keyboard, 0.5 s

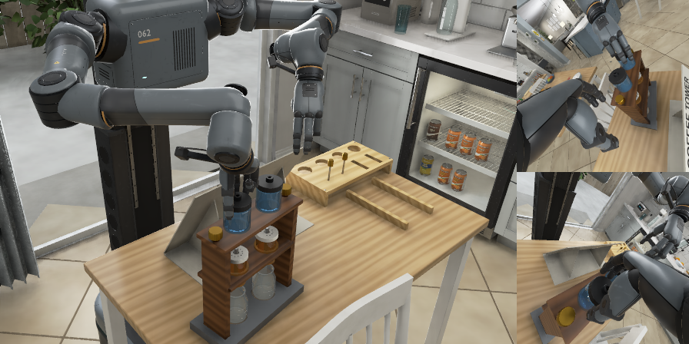R -27 590 885, 1 100 1, 22 -1 98, 73, tips 17 2 123, 28 91 125, 6 91 124, -13 40 67. L 116 548 1084, 1 100 0, 0 0 100, 73, tips 17 -2 123, 28 -91 124, 6 -91 124, -13 -40 66. Base. Camera 937, 2 51 86, 100 -3 0

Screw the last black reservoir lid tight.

R> a1 r1 q14 x1
